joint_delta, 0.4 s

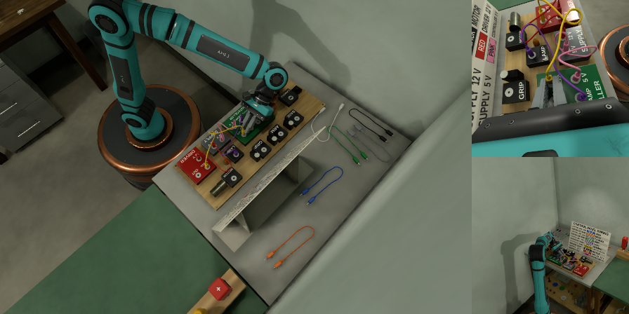R joints -45 10 108 -37 90 -49, 558 311 52, 16 -69 -71, -97 -23 0, 11. Camera 1059 23 1019, -39 18 -90, 55 84 -7

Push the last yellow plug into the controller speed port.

R501502504502493502489
